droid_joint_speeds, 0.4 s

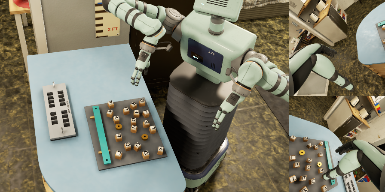R joints 116 67 -71 123 -129 100 -135, 469 -100 278, 0 -1 -100, 99 14 0, 67, tips 13 2 106, 17 80 107, 3 84 106. L joints 90 89 -37 115 125 -113 87, 484 284 336, 0 0 -100, -100 0 0, 81, tips 13 10 103, 18 -89 104, 3 -90 105. Torso joints 180. Base. Camera 1359 541 1308, -57 -39 -72, -63 77 8

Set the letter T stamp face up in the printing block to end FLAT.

[-0.37, 0.11, 0.08, 0.22, 0.09, -0.56, -0.27, 0.35, 0.000, 0.035, 0.003, -0.001, -0.036, 0.002, 0.000, -0.024, 0.001, 0.00, 0.00, 0.00, 0.00, 0.00, 0.00, 0.00, 0.00, 0.000, 0.000, 0.000, 0.000, 0.000, 0.000, 0.000, 0.000, 0.000, 0.000, 0.000, 0.000, 0.000]
